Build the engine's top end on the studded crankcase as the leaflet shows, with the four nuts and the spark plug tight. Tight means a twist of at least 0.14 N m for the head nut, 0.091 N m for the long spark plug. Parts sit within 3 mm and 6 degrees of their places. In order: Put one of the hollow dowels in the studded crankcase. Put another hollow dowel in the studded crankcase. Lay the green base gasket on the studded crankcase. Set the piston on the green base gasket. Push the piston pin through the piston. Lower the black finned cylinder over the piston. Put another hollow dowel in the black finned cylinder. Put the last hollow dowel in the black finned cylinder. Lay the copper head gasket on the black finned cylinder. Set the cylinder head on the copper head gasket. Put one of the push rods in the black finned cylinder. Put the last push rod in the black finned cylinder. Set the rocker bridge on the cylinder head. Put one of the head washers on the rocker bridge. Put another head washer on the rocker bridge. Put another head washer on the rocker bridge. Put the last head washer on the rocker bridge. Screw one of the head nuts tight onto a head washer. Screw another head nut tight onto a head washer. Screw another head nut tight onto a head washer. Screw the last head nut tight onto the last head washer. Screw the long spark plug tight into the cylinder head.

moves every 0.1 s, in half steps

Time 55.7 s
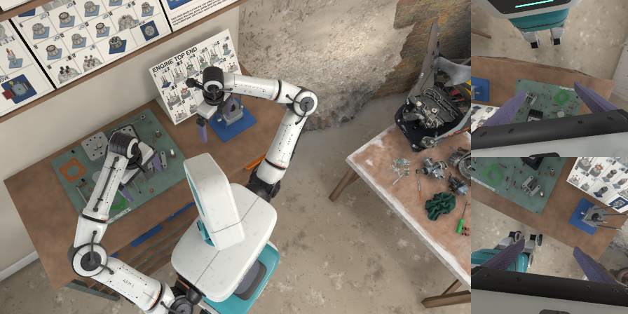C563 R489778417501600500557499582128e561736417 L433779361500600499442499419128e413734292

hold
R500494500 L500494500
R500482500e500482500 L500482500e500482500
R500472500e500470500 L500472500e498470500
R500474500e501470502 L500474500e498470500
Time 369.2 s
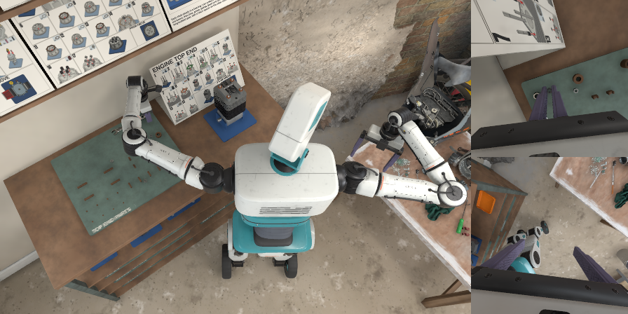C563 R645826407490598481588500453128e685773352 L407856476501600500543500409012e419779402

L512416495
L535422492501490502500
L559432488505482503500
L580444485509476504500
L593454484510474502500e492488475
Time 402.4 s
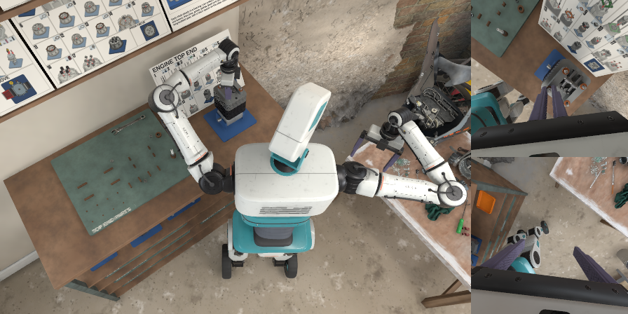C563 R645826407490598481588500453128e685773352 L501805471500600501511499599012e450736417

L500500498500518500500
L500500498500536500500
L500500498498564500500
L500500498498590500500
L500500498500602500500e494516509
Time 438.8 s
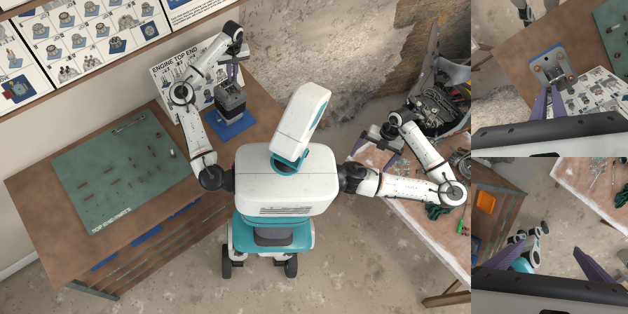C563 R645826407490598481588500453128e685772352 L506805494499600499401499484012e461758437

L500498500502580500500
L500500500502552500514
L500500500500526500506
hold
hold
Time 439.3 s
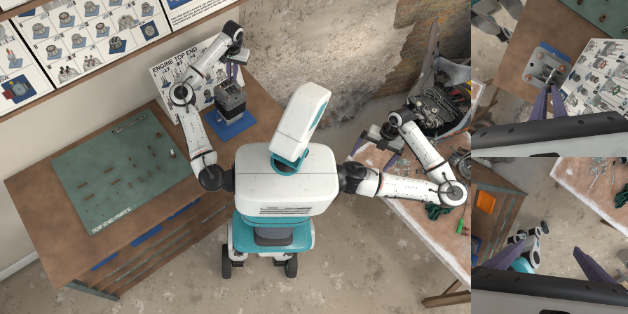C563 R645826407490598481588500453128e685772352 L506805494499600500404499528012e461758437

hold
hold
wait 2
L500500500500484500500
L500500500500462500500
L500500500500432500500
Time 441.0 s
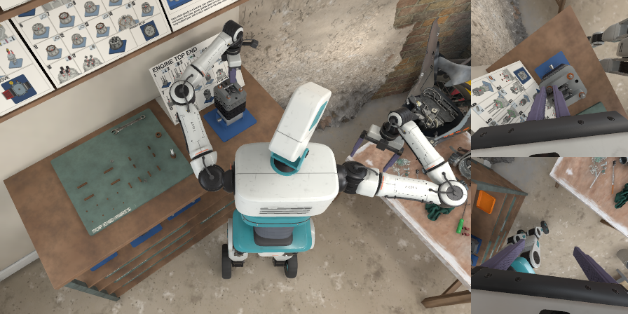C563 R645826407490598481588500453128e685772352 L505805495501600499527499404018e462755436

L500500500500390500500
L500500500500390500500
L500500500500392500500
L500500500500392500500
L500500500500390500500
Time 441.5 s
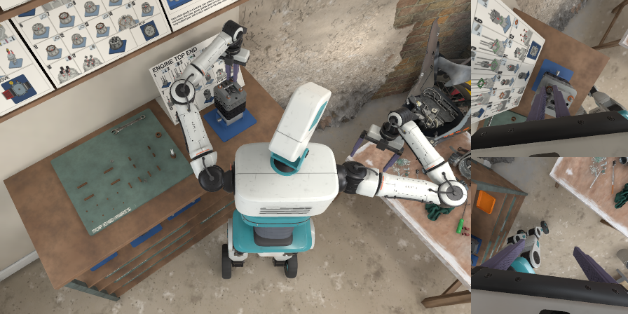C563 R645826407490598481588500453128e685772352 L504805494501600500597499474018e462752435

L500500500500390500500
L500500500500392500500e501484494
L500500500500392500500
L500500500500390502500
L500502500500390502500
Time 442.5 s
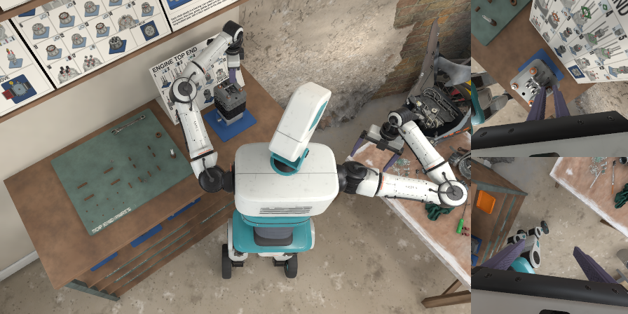C563 R645826407490598481588500453128e685772352 L505805494500600501486499599018e463747433

L500500500500476500500
L500500500500492500500
hold
L500500500500500500482
hold
hold
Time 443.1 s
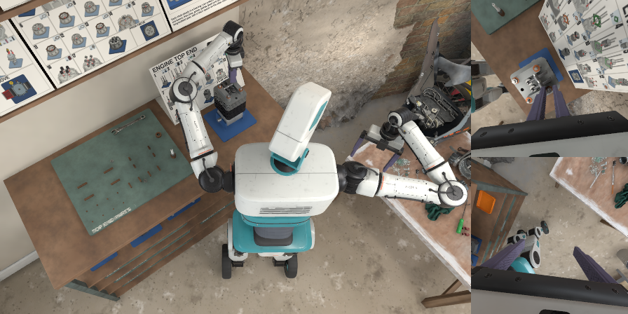C563 R645826407490598481588500453128e685772352 L505805494499600501475499597018e463746432

hold
hold
hold
L500500502500504500500
L498500500500516500500
L498500500500536500500
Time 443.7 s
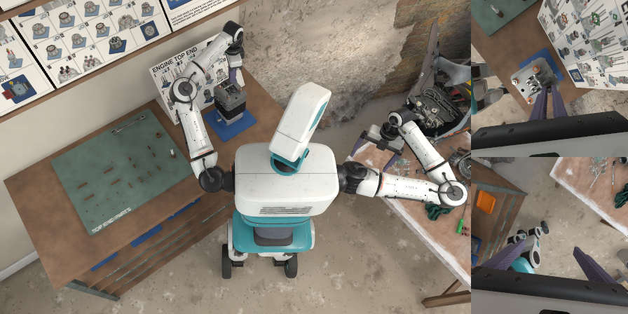C563 R645826407490598481588500453128e685772352 L505805494500600501480499598012e463747433

L498500501500568500500e500502500
L498500501500594500500
L498500501500606500500
L498500501500608500500
L498500501500608500500
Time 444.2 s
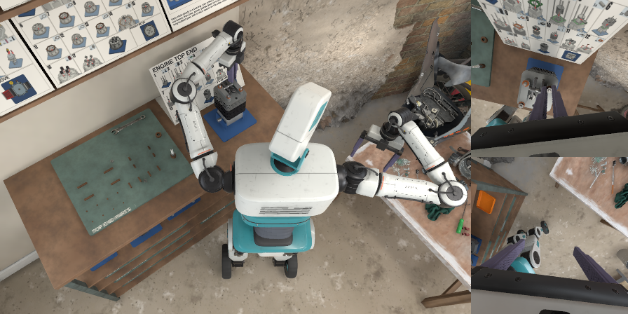C563 R645826407490598481588500453128e685772352 L505805494500600500560499580012e463749433

L498500501502610500500
L498500501502610499500
L498498501500608498500
L500498502500608500500
L500498502500610500500
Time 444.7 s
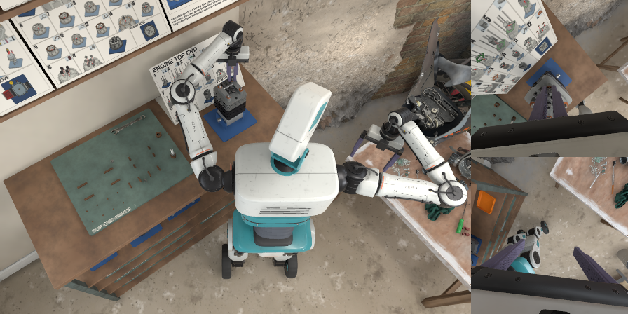C563 R645826407490598481588500453128e685772352 L505806494501600500599499490012e462752435

L500498502502610500500e498502500
L500498500502608499500
L500498500500608498500
L500498500500610500500
L500498500500610500500
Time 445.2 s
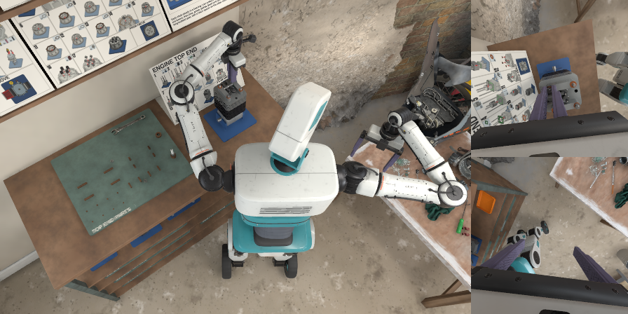C563 R645826407490598481588500453128e685772352 L505806495501600499542499409012e461754435

L500498502500608500500
L500498500500608500500
L500498500500610500500
L500498500500610500500
L500498500500608500500
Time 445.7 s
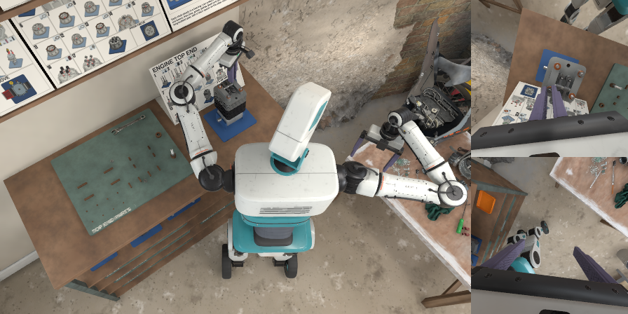C563 R645826407490598481588500453128e685772352 L505806495500600498444499417012e461757436

L500498500500608500500e502500500
L500498500500610500500
L500498500500610498500
L500498500500604498500
L500498500500580500500
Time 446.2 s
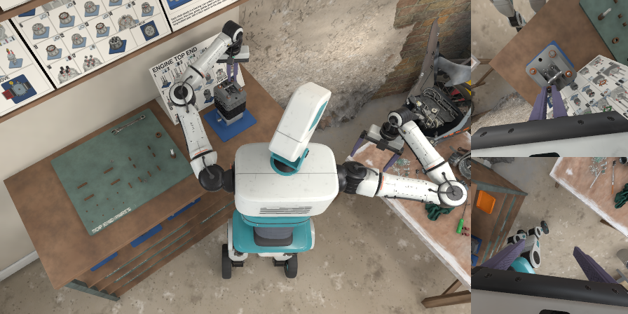C563 R645826407490598481588500453128e685772352 L506806494500600499400500504012e461758437

L500498500502552500515
L500498500502526500506
hold
hold
hold
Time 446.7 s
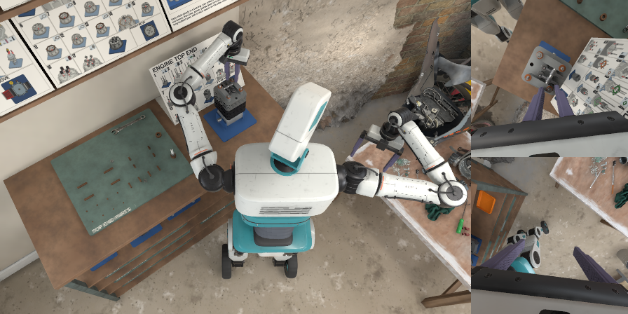C563 R645826407490598481588500453128e685772352 L506805494499600500404499528021e461759437

hold
hold
hold
L500500500498484500500
L500500500498462500500
L500500498500432500500
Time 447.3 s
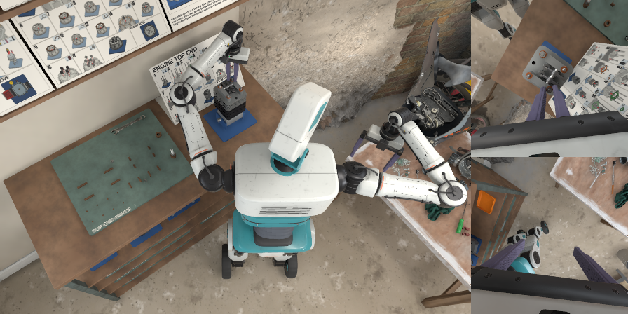C563 R645826407490598481588500453128e685772352 L506805494499600499401499514018e462759437

L500500498500406500500
L500500500500394500500e499488496
L500500502500390500500
L500500500500390500500
L500500500500390500500
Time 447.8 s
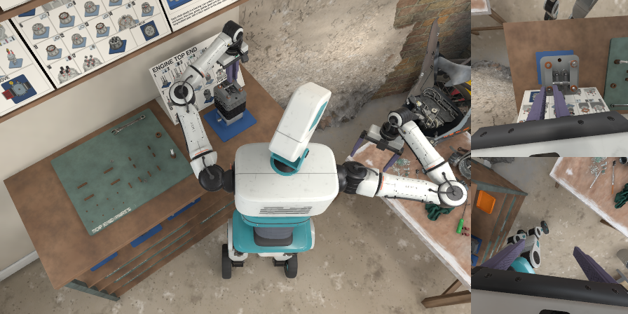C563 R645826407490598481588500453128e685772352 L506805494500600499432499427018e461757436

L498500500500390500500
L500500500500392500500
L500500500500392500500
L500500500500390500500
L500500500500390500500e503486497
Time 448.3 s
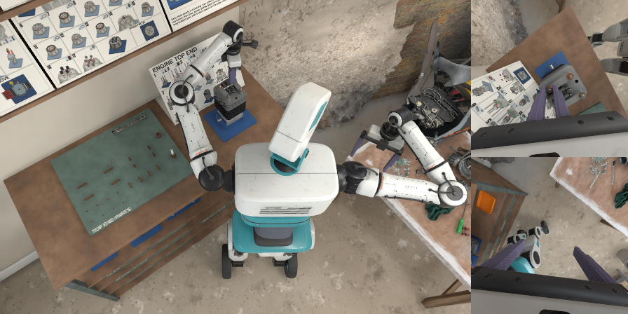C563 R645826407490598481588500453128e685772352 L505805495501600499528499404018e461755436

L500500500500392500500
L500498500500392500500
L500500500500390500500
L502500500500390500500
L502500500500392500500
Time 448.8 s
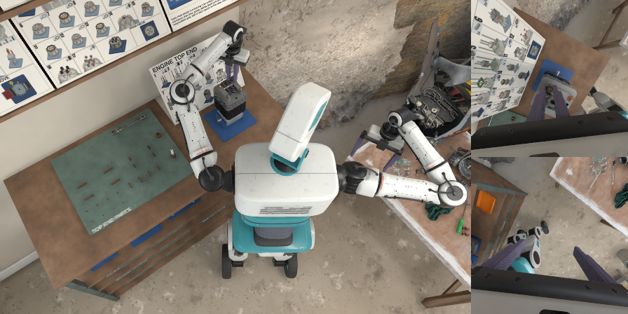C563 R645826407490598481588500453128e685772352 L505805494501600500597499474018e462752435

L500500500500392500500
L500502500500390500500
L500500500500390500500e501484494
L500500500500392500500
L500498500500392500500
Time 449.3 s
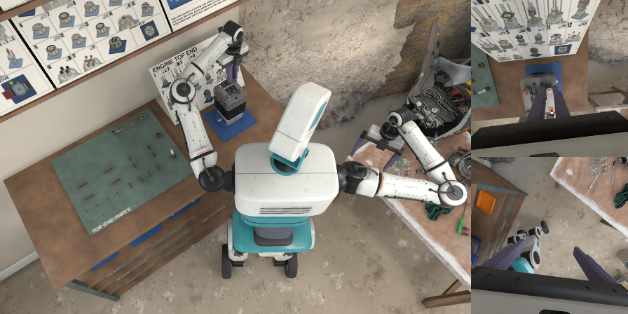C563 R645826407490598481588500453128e685772352 L505806494501600501572499569018e462749434

L498500500500390500500
L498500500500390500500
L500500500500396500500
L500498500498420500500
L500498500498450500500
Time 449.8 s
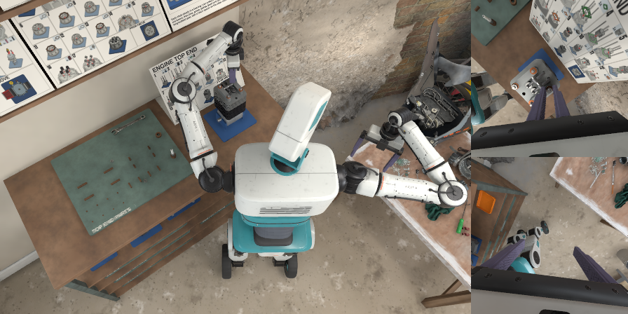C563 R645826407490598481588500453128e685772352 L505805494500600501486499599018e463747433

L500500500500476500500
hold
hold
L500500500500500500482
hold
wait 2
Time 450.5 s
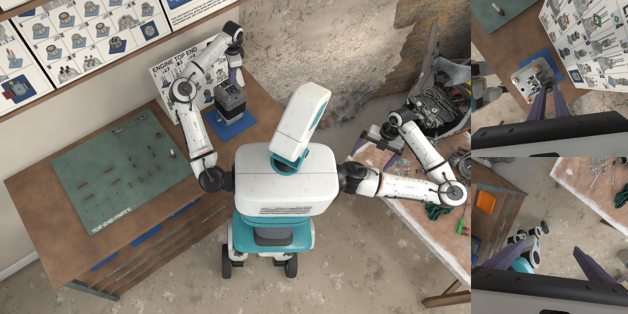C563 R645826407490598481588500453128e685772352 L505805494500600501475499597017e463746432

hold
hold
L500500500500502500500
L500500500500516500500
L500502500500536500500
L500502500500568500500
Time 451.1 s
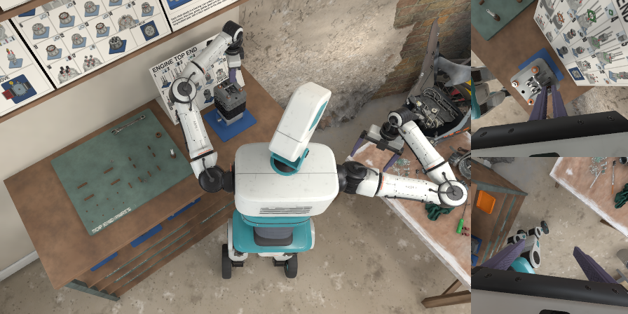C563 R645826407490598481588500453128e685772352 L505805494500600501489499599012e463747433

L500502500500594500500e500506502
L500502500500606500500
L500502500500610500500
L500502500500610500500
L500500500500608500500
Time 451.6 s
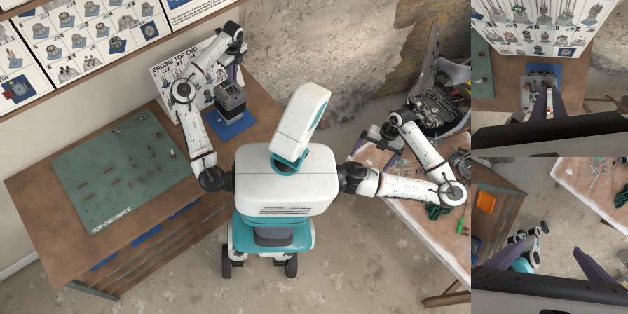C563 R645826407490598481588500453128e685772352 L505805494501600501575499566012e462750434

L500500500500608500500
L500500500500610500500
L500500500500610500500
L500502500500608498500
L500502500500608498500e496504501
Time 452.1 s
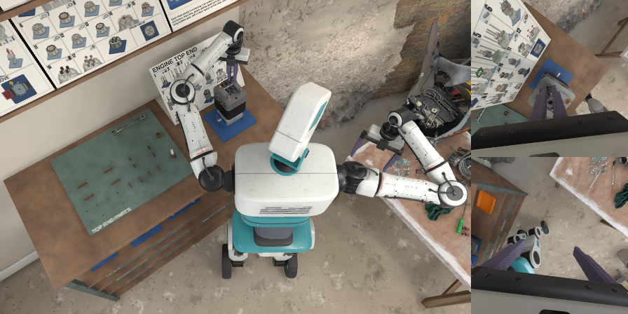C563 R645826407490598481588500453128e685772352 L505805494501600500595499470012e462753435

L498502500500610500500
L498502500500610500500
L500502500500610500500
L500502500500608500500
L500500500500608500500
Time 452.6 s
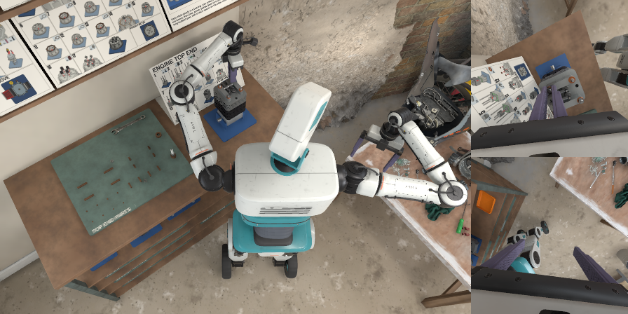C563 R645826407490598481588500453128e685772352 L505806495501600499523499403012e461755436

L500500500500610500500
L500500500500610500500
L500500500500608500500
L500500500500608500500
L500500500500610500500
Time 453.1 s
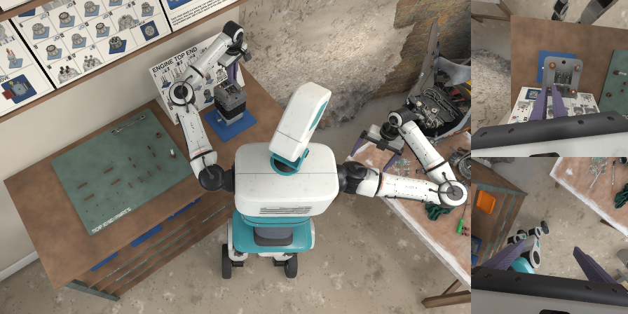C563 R645826407490598481588500453128e685772352 L506806494500600499429499430012e461757436

L500500500500610500500e499500498
L500500500500608500500
L500500500500604500500
L500500500500580500500
L500500500500552500514
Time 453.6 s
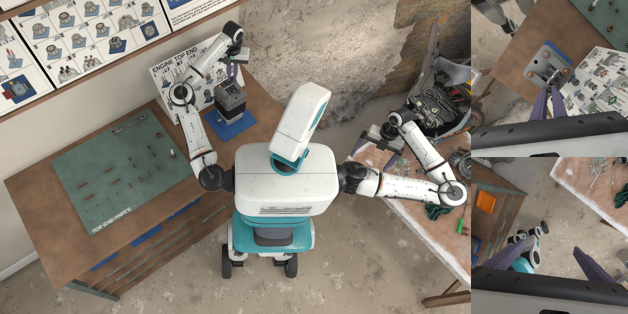C563 R645826407490598481588500453128e685772352 L506806494499600500401499516012e461758437

L500502500500526500506
hold
hold
hold
hold
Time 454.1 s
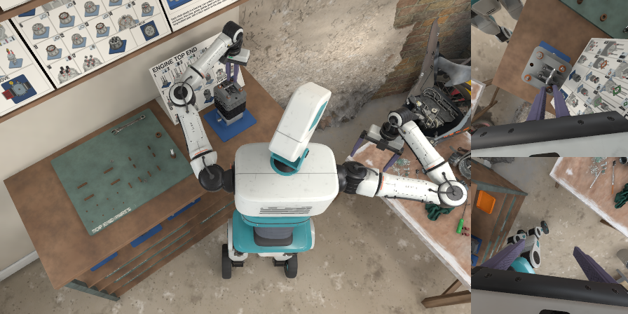C563 R645826407490598481588500453128e685772352 L506806494499600500404499528018e461759437

hold
hold
L500498500500484500500
L500498500500462500500
L500500500500432500500
L500500500500406500500
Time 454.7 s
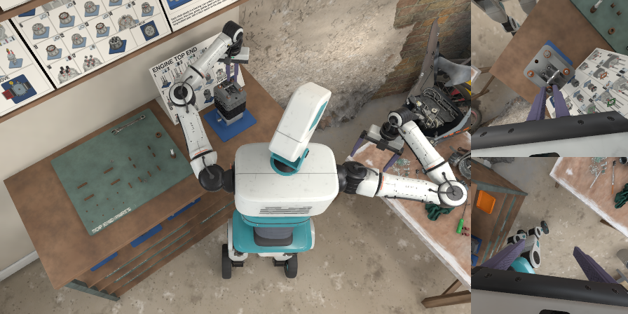C563 R645826407490598481588500453128e685772352 L506806494499600500400499499018e461758437

L500500500500396500500
L500500500500392500500
L500502500500392500500
L500502500500392500500e499488496
L500500500500392500500
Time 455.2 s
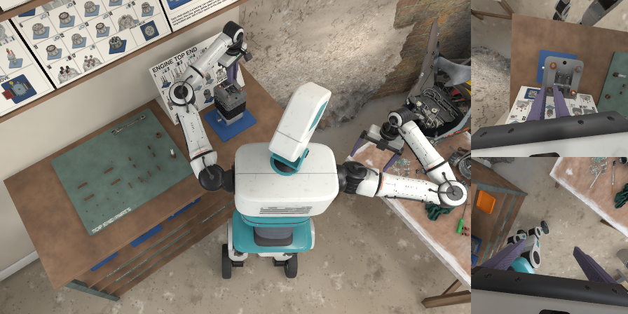C563 R645826407490598481588500453128e685772352 L505806495500600499447499415018e461757436

L500498500500392500500
L500500500500392498500
L502500500500392498500
L500500500500392500500
L500500500500394500500
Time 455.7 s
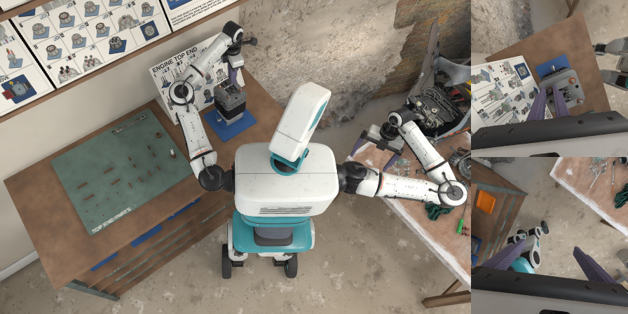C563 R645826407490598481588500453128e685772352 L505806495501600499545499410018e461755436

L500500500500394500500
L500500500500396500500e503486495
L500500500500420500500
L500500500500450500500
L500500500500476500500
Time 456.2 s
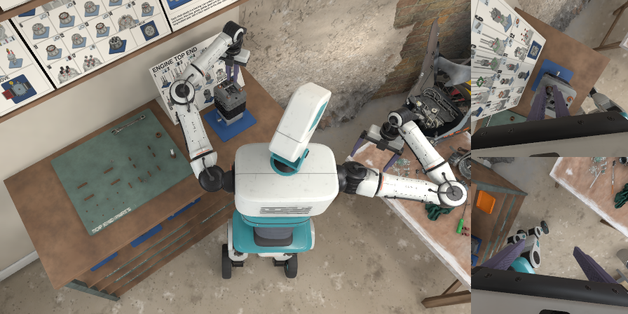C563 R645826407490598481588500453128e685772352 L505806494501600500595499469018e462752435

hold
hold
L500500500500500500482
hold
hold
hold
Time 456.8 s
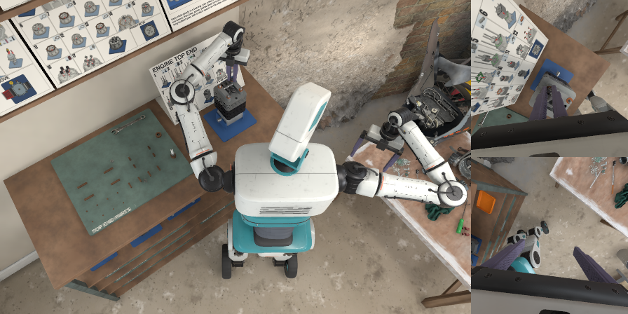C563 R645826407490598481588500453128e685772352 L505806494501600500596499473012e462752435

hold
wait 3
L500500500500516500500
L500500500500536500500
L500500500500556500500
L500500500500570500500
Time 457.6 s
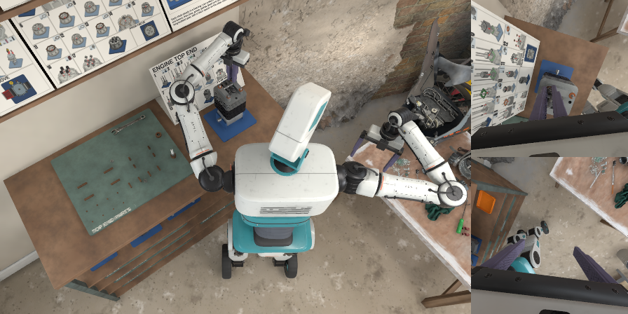C563 R645826407490598481588500453128e685772352 L505806494501600500583499444012e462753435

L500500500500576500500
L500500502500574500500
L500500502500562500500
L500500502500548500500
L500500500500540500500
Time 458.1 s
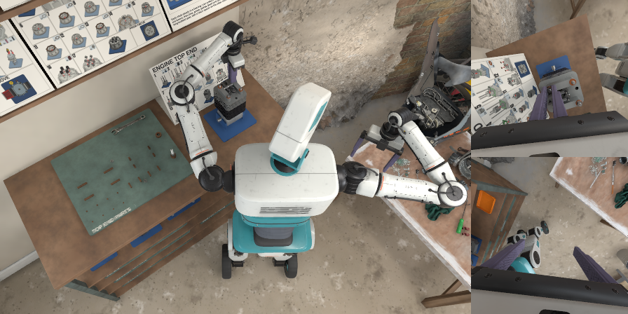C563 R645826407490598481588500453128e685772352 L505806495501600499539499408012e462755436

L500500500500536500500
L500500500500536500500
L500500500500538500500
L500500500500538500500
L500500500500534500500
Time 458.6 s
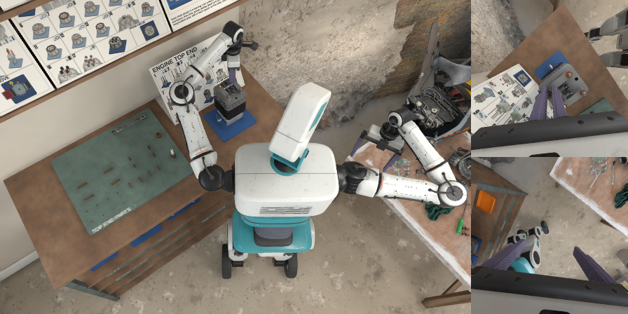C563 R645826407490598481588500453128e685772352 L505806495500600499505499400012e461756436

L500500500500526500500
L500500500500518500500
L500500500500514500500
L500500500500512500500
L500500500500512500500
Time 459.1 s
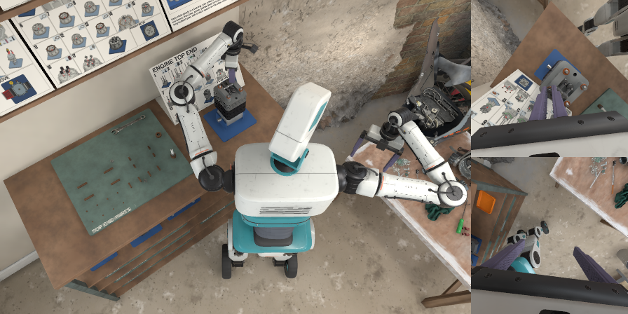C563 R645826407490598481588500453128e685772352 L505806495500600499490499401012e461756436

L500500500500514500500
L500500500500514500500
L500500500500512500500
L500500500500512500500
L500500500500514500500
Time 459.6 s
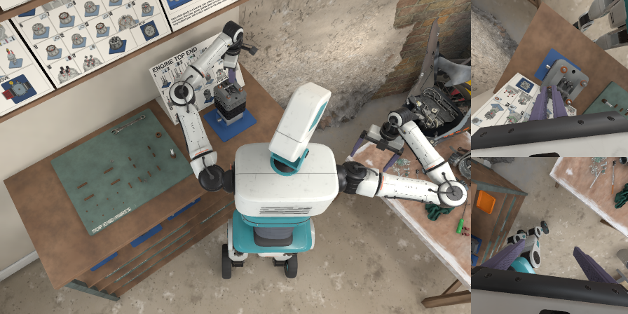C563 R645826407490598481588500453128e685772352 L505806495500600499478499402012e461756436

L500500500500498500500
hold
hold
hold
hold
L500500500500510500500
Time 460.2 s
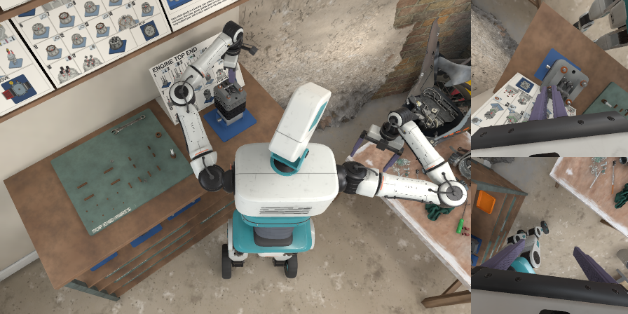C563 R645826407490598481588500453128e685772352 L505806495500600499479499402012e461757436

L500500500500520500500
L500500500500522500500
L500500500500520500500
L500500500500516500500
L500500500500514500500
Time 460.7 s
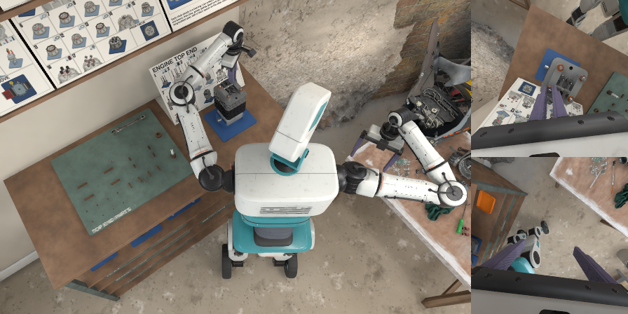C563 R645826407490598481588500453128e685772352 L505806495500600499463499407012e461757436

L500500500500512500500
L500500500500508500500
hold
hold
L500500500500502500515
L500498500500502500508
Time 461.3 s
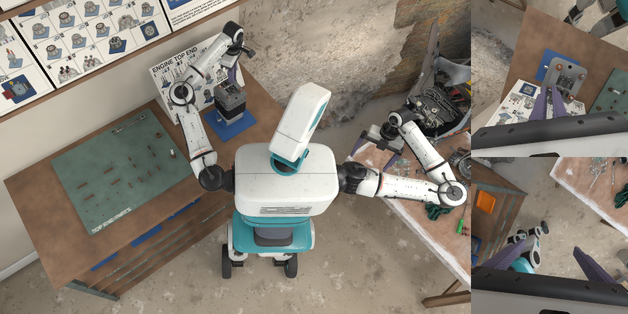C563 R645826407490598481588500453128e685772352 L505806495500600499459499409012e461757436

hold
hold
hold
L500498500
L500488498
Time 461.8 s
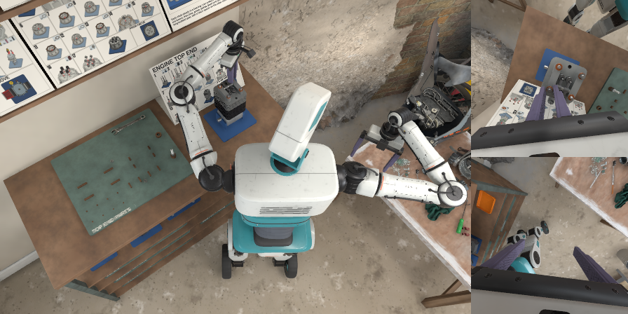C563 R645826407490598481588500453128e685772352 L505805495500600499459499409020e461757436

L500472498
L500472500
L500486500
hold
hold
hold
